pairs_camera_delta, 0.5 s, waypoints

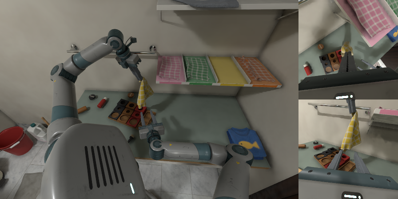R -16 87 835, -20 -54 82, 98 -16 13, 48. L -57 -129 812, 37 54 76, 79 25 -56, 2. Base. Camera 834, -3 -71 -71

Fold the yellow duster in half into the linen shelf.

R: position x=+12 y=+11 z=-11 rotation rx=+3.1 ry=-0.9 rz=+0.1 grip=+9 | L: position x=+2 y=+5 z=-5 rotation rx=-7.7 ry=-8.8 rz=-12.5 grip=-1 | base forward=+0 left=+0 turn_left=+0.0
